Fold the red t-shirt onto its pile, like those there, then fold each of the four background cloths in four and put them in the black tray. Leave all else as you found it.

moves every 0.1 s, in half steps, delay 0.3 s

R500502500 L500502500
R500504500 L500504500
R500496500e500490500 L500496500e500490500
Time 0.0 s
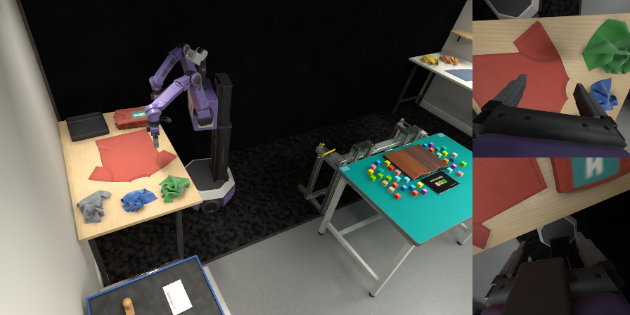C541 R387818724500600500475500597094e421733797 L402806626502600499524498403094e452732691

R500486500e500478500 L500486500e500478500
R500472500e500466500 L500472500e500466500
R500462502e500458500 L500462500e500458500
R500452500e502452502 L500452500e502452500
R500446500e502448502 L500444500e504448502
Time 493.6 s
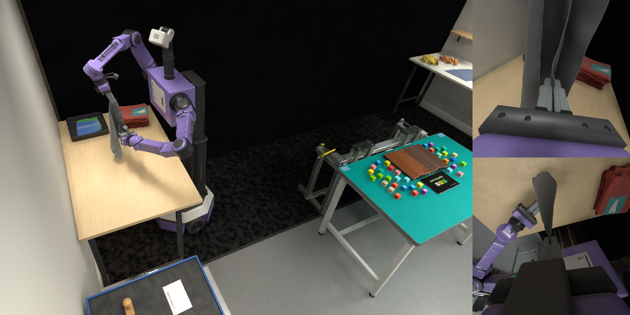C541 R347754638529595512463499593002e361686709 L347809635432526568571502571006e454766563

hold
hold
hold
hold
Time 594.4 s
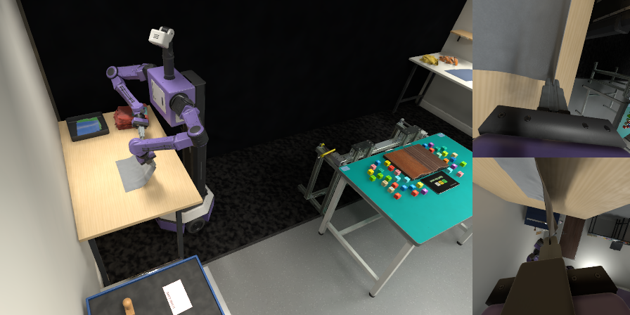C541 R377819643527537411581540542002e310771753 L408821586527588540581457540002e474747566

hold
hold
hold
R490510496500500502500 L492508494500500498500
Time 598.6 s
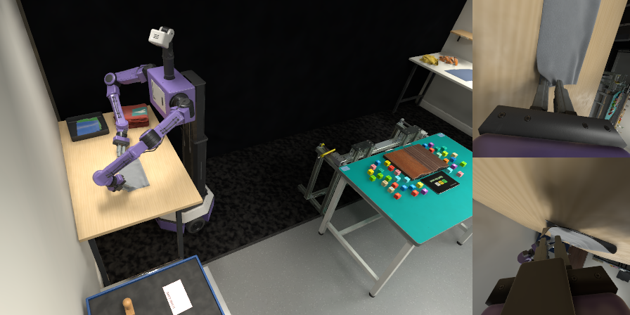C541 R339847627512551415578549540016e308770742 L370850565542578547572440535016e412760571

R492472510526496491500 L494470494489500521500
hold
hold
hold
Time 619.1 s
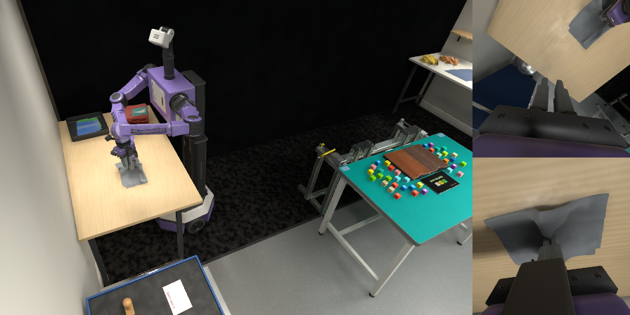C541 R366851607500600500545500411004e336777681 L388780539500600502555498583016e467732566

L422552502504502506500
L414560504504504506500
L410566506504504508500
L410568508504502508500
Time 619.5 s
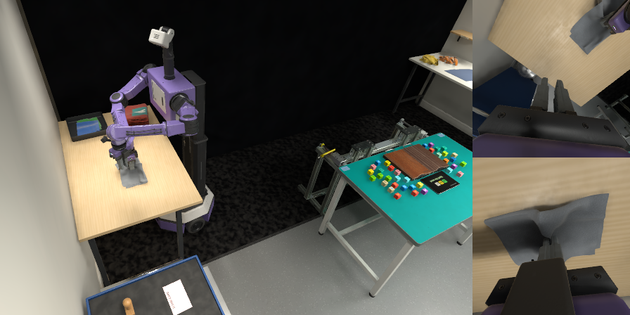C541 R366851607500600500545500411004e336777681 L379784539498600504556498583016e458730565

L413568510504502508500
L419570512504502508500
L423572516504502508500
L427576520
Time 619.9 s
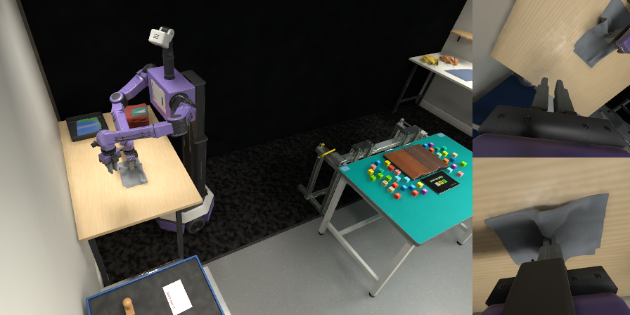C541 R366851607500600500545500411004e336777681 L364795540495600506558498582016e444732564

L427578524502500506500
L429580526502500506500
L430580529502500506500
L434582533502500506500
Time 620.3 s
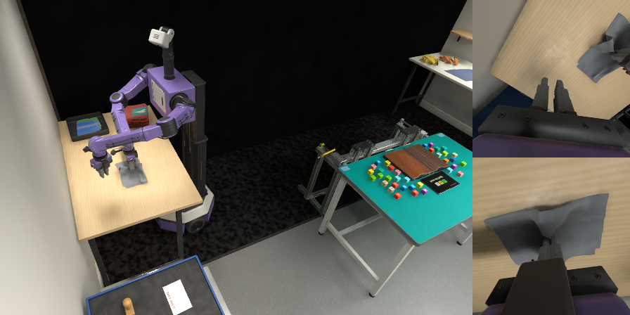C541 R366851607500600500545500411004e336777681 L350807543492599509559498581016e431737565

L438584535502500506500
L440586537502500506500
L444588539
L446590541502500504500
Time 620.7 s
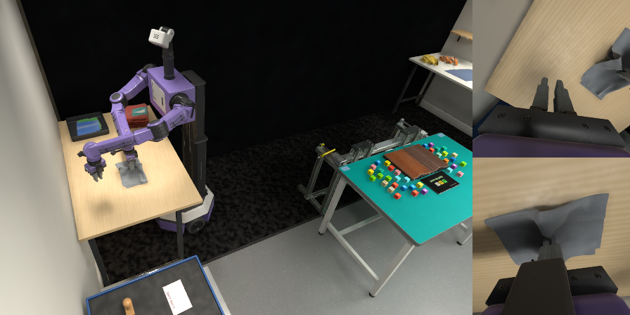C541 R366851607500600500545500411004e336777681 L339820548489599510559498581016e420745567

L452586540502500504500
L458580536
L466566530500498504500
L475552523
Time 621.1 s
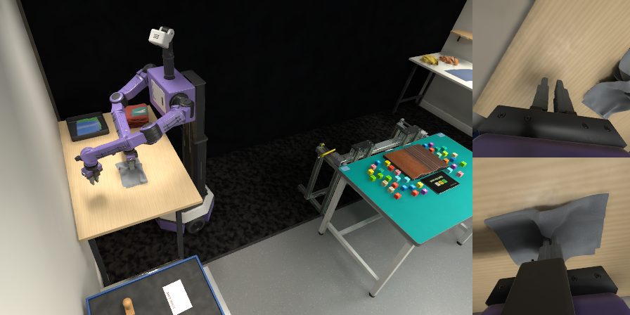C541 R366851607500600500545500411004e336777681 L329834555488599512559498581016e410754572

L485534513
hold
hold
hold
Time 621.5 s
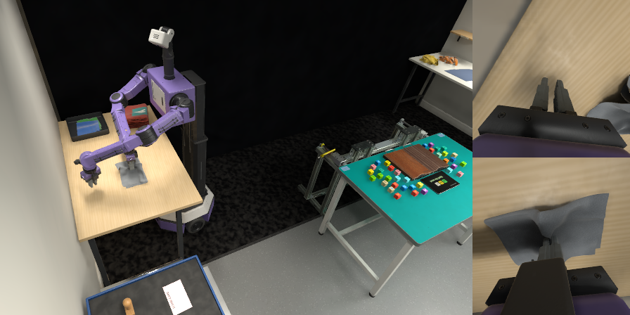C541 R366851607500600500545500411004e336777681 L323845561486598512558498581016e405760576

R498492500
R498478498
R496468498
R496468500
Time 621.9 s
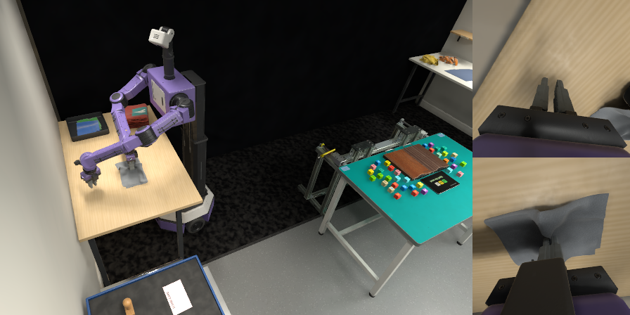C541 R366851607500600500545500411004e336776681 L323846561486598512558499581016e405761577

R496468500
R498468500
R500480500
hold
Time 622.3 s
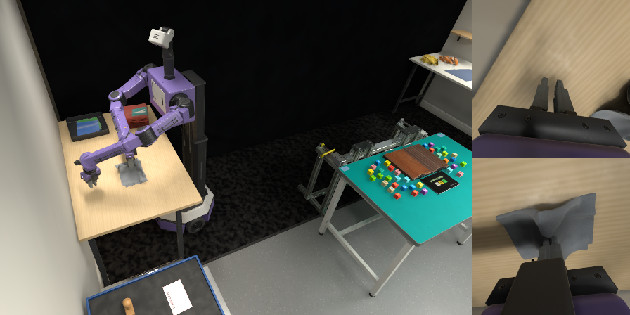C541 R365844606500600500545500411004e334773681 L323846561486598512558499581016e405761577

hold
hold
hold
hold
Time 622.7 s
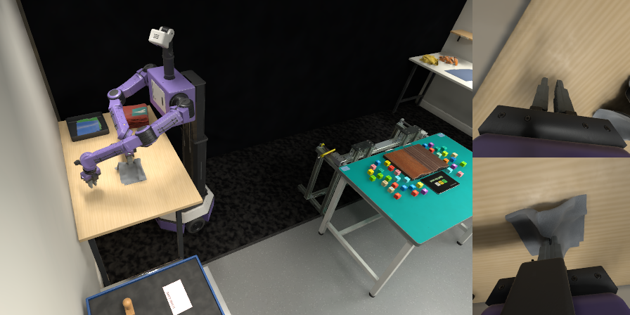C541 R365841606500600500545500411004e333771681 L323846561486598512558499581016e405761577

R500494500 L504498498500502500500
R500482502 L510490493
R498468502 L517482487500502500500
R498460502 L521474483500504500500
R496452500 L525468479500504498500
R496450502 L527464477500506498500
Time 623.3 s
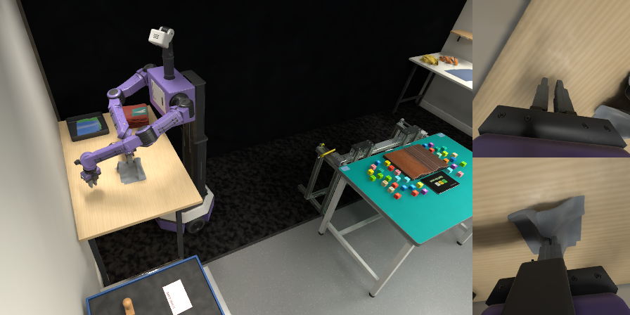C541 R365838607500600500545500411004e332769681 L324844560486598512559499581016e406759575

R494454504 L529462475500506498500
R490458507 L531464476500508498500
R477464515 L529462475498510498500
R467468522 L529460475498510498500
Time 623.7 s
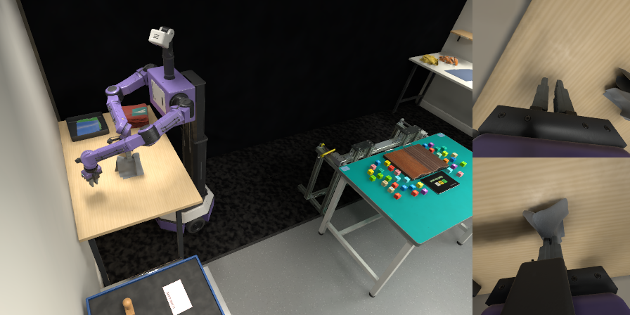C541 R364828607500600500545500411004e330764681 L329836556487598512561499579016e411754571

R454474530 L529458475498510498500
R448480533 L529458479498510498500
R446488533 L531458478498510498500
R446496531 L531460478498510496500
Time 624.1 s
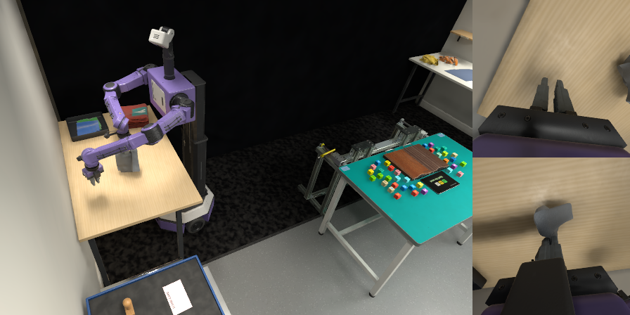C541 R359821610500600500545500411004e326760685 L334828551488599512566499575016e416749569

R448500531 L531460480498512496500
R448502531 L531458480498512498500
R450504534 L531458482498514498500
R452504534 L531458480496514498500
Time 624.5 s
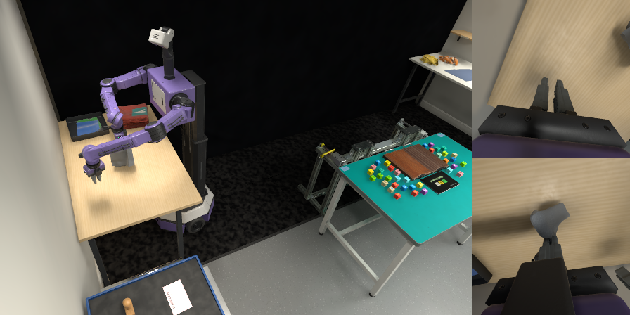C541 R350819616500600499545500411004e319758692 L339820547490599511571499571016e421744567

R452504534 L531458482496516498500
R452504534 L531456482496518496500
R452504534 L531456484496518496500
R452504536 L531458484496518496500
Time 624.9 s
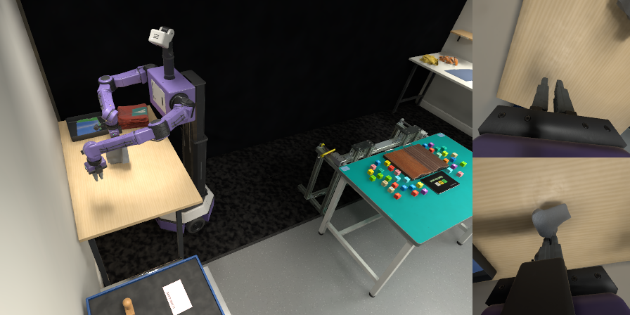C541 R341818622500600499545500411004e314758700 L344812544492599510576500564016e427739566

R450504536 L531458486496520496500
R450504536 L533456486496522496500
R448504535 L533454486494522496500
R448504535 L533454484494522496500
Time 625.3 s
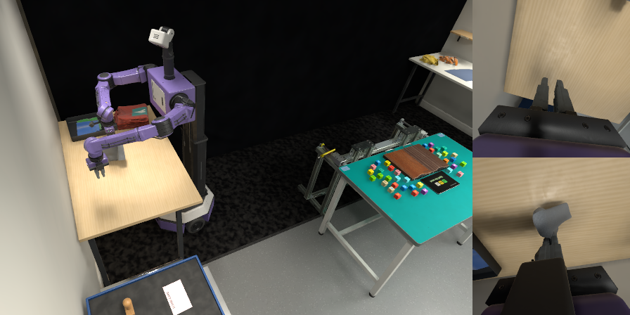C541 R333818628500600500545500411004e311757707 L349803541495600508583500555016e431735565

R448504535 L533456486494522496500
R448504535e488502543 L533458488496524496500
R450506536 L531460490496522496500
R454508532 L526464491496520496500
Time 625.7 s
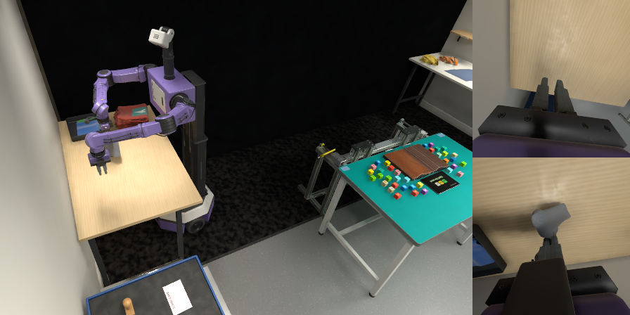C541 R324818635500600500545500411004e308756715 L355794538498600505590500543016e435730565

R465508526 L522472493496516496500
R473506519 L516482493496512498500
R485506511 L510492495498508498500
hold
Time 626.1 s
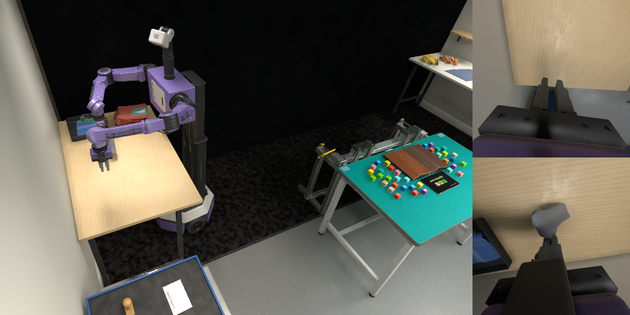C541 R316818640500600500545500411004e306756722 L359786537500600503595499531016e439727566

R498506502
hold
hold
hold
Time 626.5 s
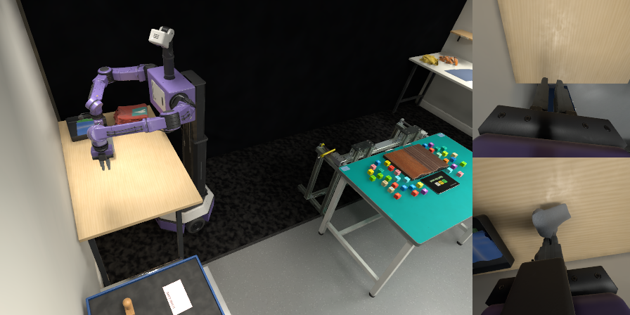C541 R314818642500600500545500411004e306756724 L361784536501600502596498528016e440726566

hold
hold
hold
hold
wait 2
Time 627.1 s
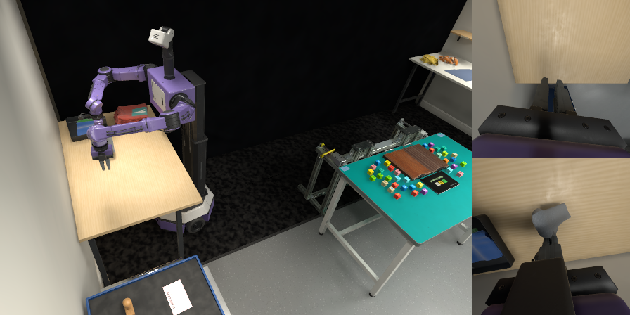C541 R314818642500600500545500411004e306756724 L361784536501600502596498528016e440726566

R492506504
R480506509
R465506516
R457506522
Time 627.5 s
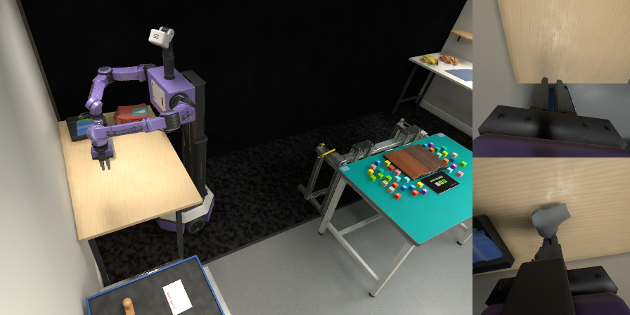C541 R314818642500600500545500411004e306756724 L361784536501600502596498528016e440726566

R451508528
R446508531
R444508535
R444508537
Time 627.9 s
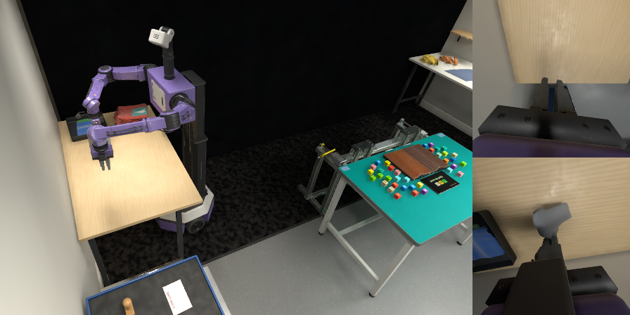C541 R307818646500600500545500411004e306755728 L361784536501600502596498528016e440726566

R446508543
R448510545
R450510548
R454512548
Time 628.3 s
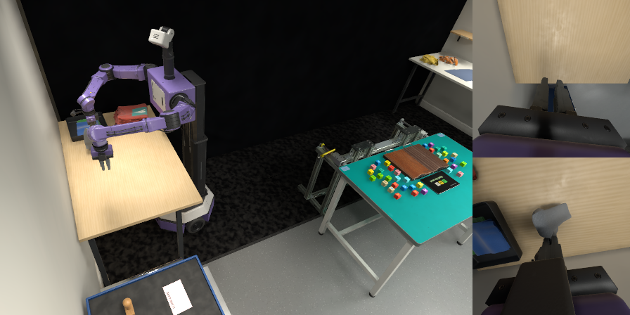C541 R297819652500600500545500411004e305755734 L361785536501600502596498528016e440726566

R455516550
R457520550
R459524552
R461524554
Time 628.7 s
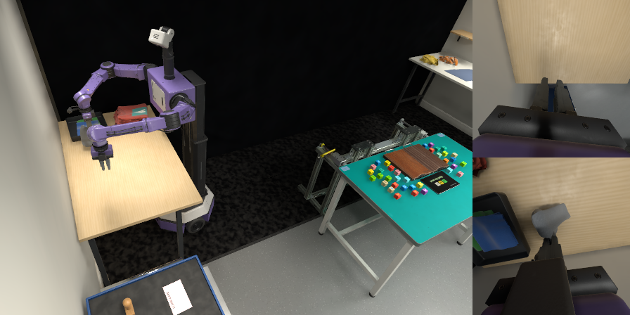C541 R289820661500600500545500411004e305754741 L361784536501600502596498528016e440726566

R465526556
R467528558
R467528558e510510543
R467528556e510512539
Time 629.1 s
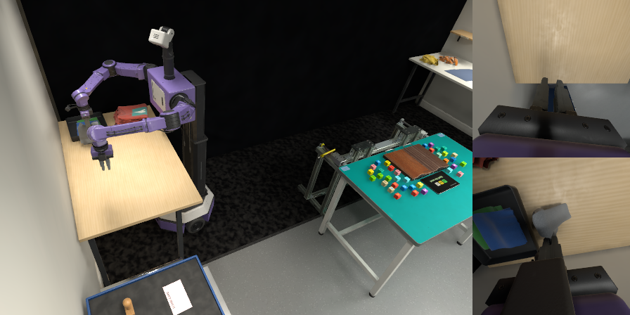C541 R282823670500600500545500411004e306755749 L361784536501600502596498528016e440726566

R467528556
R467530556
R469528559
R469526559
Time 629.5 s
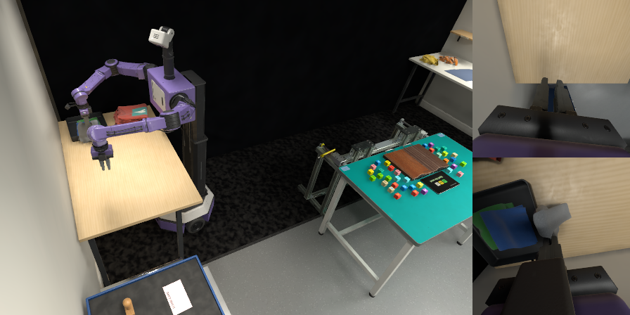C541 R276827680500600500545500411004e308756756 L361784536501600502596498528016e440726566

R469524559
R467524558
R467522558
R469524559
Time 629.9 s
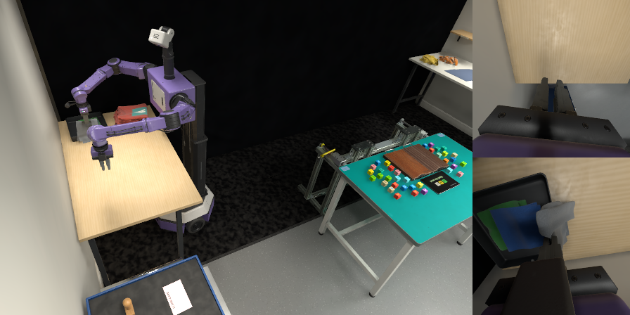C541 R271831691500600500545500411004e310757762 L361785536501600502596498528016e440726566

R469524561
R469526561
R469526561498500498500
R469530559494500496500
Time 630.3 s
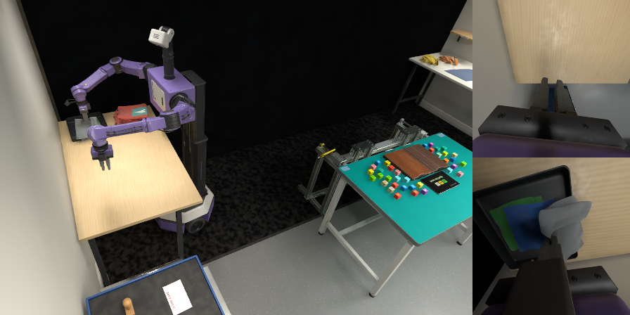C541 R265834701500600500545500411004e313757767 L361785536501600502596498528016e440726566

R469532557490500496500
R469534553486500493500
R469538553480500491500
R474542549477500489500
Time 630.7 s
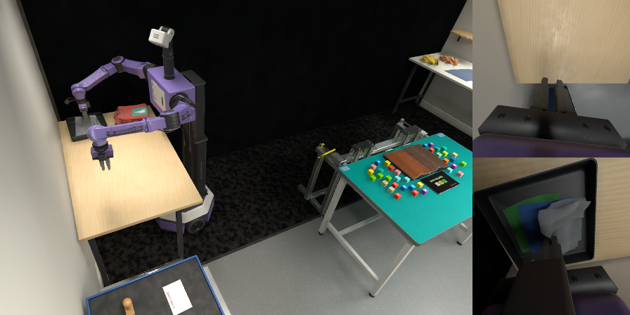C541 R260838712502600497545496411004e315757771 L361784536501600502596498528016e440726566

R478540541475500487500
R484536531477500489500
R491530520479500489500
R496524510482500491500
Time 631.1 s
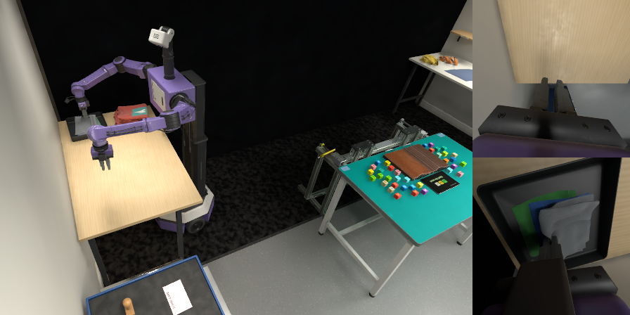C541 R255844720509598484544482412004e316759773 L361784536501600502596498528016e440726566

R498516504
hold
hold
hold
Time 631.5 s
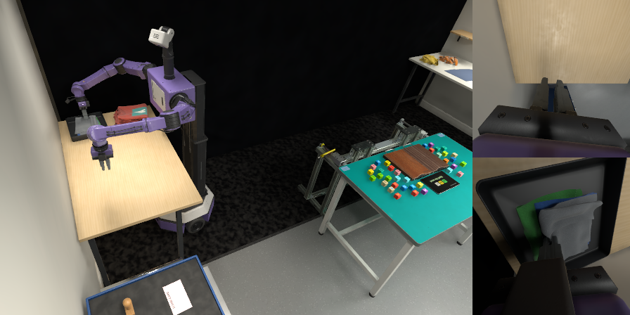C541 R254848722514595473543470415004e316762772 L361784536501600502596498528016e440726566

R498514504
R496520508498500500500
R496526510498500498500
R496524510
R498518506498500498500
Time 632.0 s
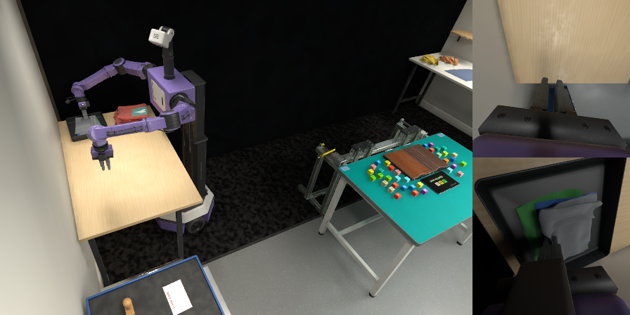C541 R254849722514595473543469415004e316762771 L361784536501600502596498528016e440726566

hold
hold
R500506500
hold
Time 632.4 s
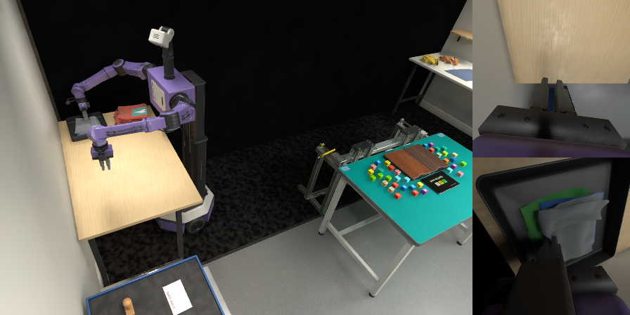C541 R253852724515595472542468415004e315763770 L361784536501600502596498528016e440726566

hold
R500506500500500500516
hold
hold
hold
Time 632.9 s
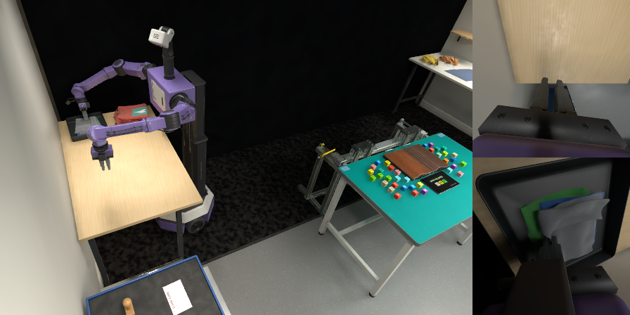C541 R253852724515595471542467415019e315763770 L361784536501600502596498528016e440726566

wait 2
R498500506504500502500
R493494514510500506500
R491482518517500511500
R489472517521500513500
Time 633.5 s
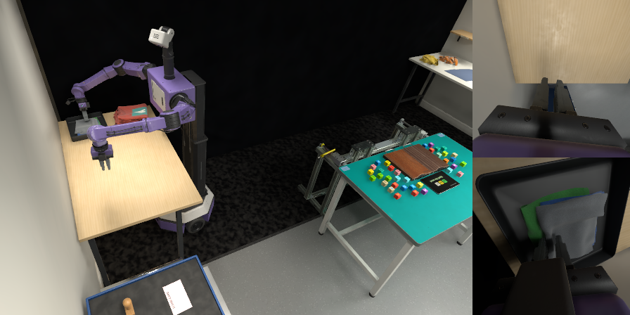C541 R253852724515595472543468415020e315763770 L361784536501600502596498528016e440726566

R491460514525500513500
R496450510525500513500
R502446500523500513500e507480516
R509446488521500511500e507488512
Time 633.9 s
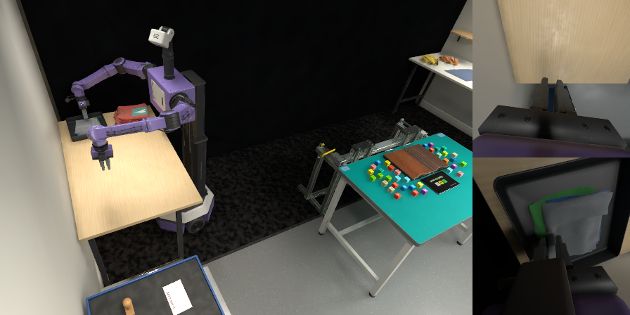C541 R251846727509598483544481412020e316760773 L361784536502600502596498528016e440726566

R515450481518500509500e504488508
R521454473514500507500
R523458471512500505500 L500506500
R525460471510500504500
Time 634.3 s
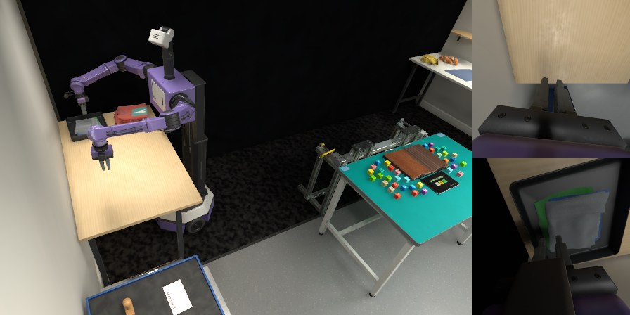C541 R252836727501600496545496411020e318757775 L361784536501600502596498528016e440726566

R528464469510500504500
R530468467508500504500
R534470466508500502500
R536472464508500502500
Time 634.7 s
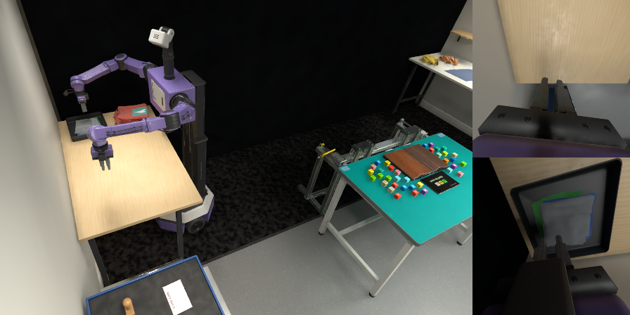C541 R256827722498600503545503411020e318754776 L361784536502600502596498528016e440726566

R540474462506500502500
R540476460506500502500
R540480462
R538484462
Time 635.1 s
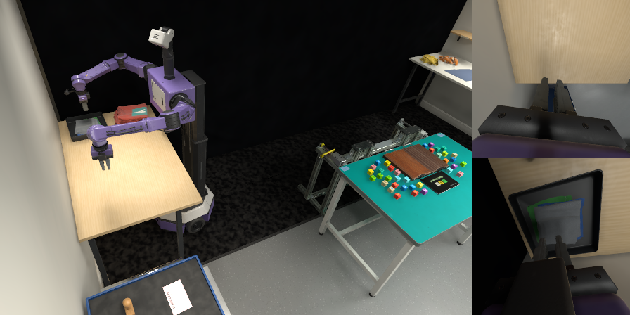C541 R262821716496600507545508411020e317753775 L361784536502600502596498528016e440726566

R532490470502500500500
R525494477
R517500487
hold
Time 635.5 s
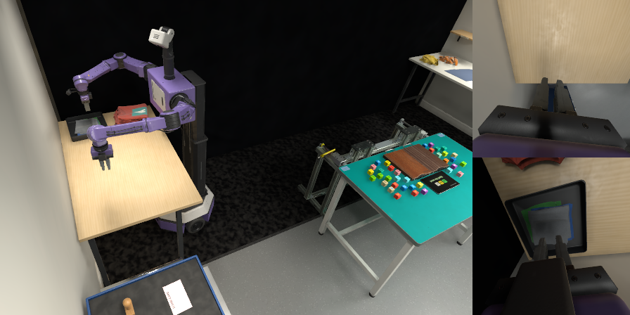C541 R269817709495599509545510411020e316752773 L361784536501600502596498528016e440726566

hold
hold
L507498488498500500540
L515490477496498498540
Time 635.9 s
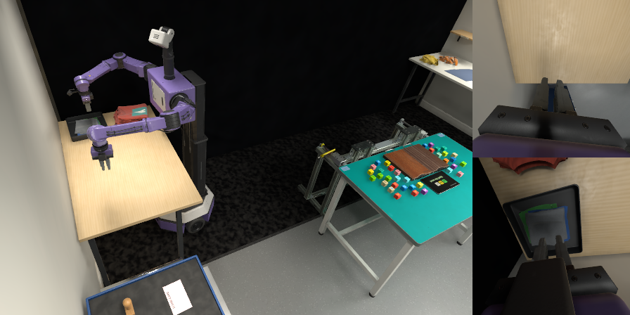C541 R271816707495599510545511411020e316751773 L361784536501600502596498528016e440726566

R500504500 L528478459492498498536
L539472448490498496500
L547464436486498495500
L554458427484498493500
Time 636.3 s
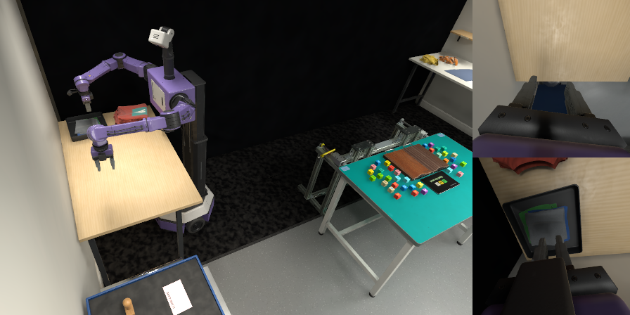C541 R271816707495599510545511411020e316751773 L363782532502600500596498529067e441725566

L560456423482496493500
L564456423482496493500
L566458423482498493500
L566458421482498493500
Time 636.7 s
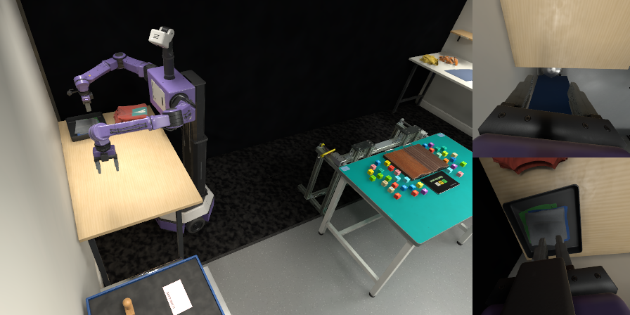C541 R271816707495599510545511411020e316751773 L371774520505599491595498530070e444722567

L570460419480500493500
L572462419480500491500
L572464423478500491500
L572464425478500491500
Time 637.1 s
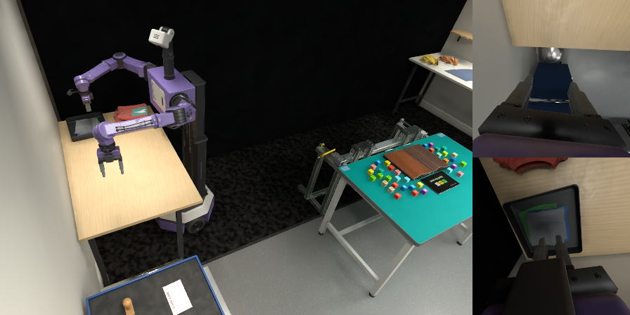C541 R271816707495599510545511411020e316751773 L383765507509598480595498532070e448720568

L574466426478500493500
L576468426478500493500
L576470426478500493500
L576472428478502491500
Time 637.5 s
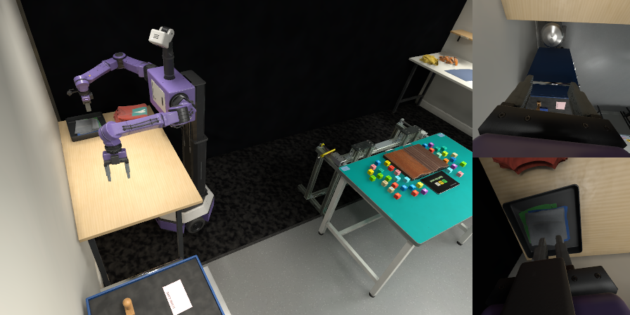C541 R271816707495599510545511411020e316751773 L395758493513594468595498532070e451719569

L578474430478502491500
L579476432478502491500
L582476430476502491500
L580476430476502491500
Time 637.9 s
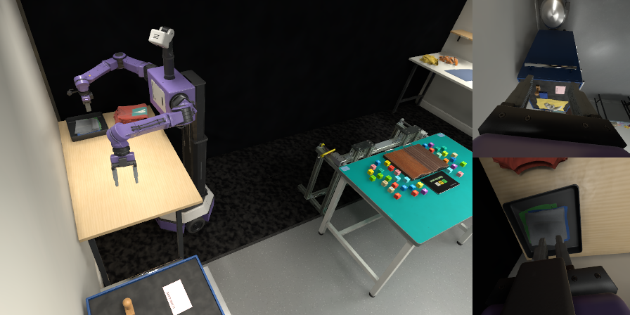C541 R271816707495599510545511411020e316751773 L409752481517588457595497531070e455719569

L575480436478502493500
L569484443480502493500
L556488455484502493500
L544492468486502495500
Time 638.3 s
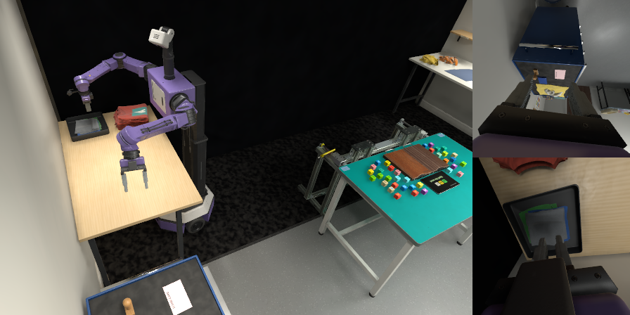C541 R271816707495599510545511411020e316751773 L422747469520581445595497531070e459721569

L525498481
hold
hold
hold
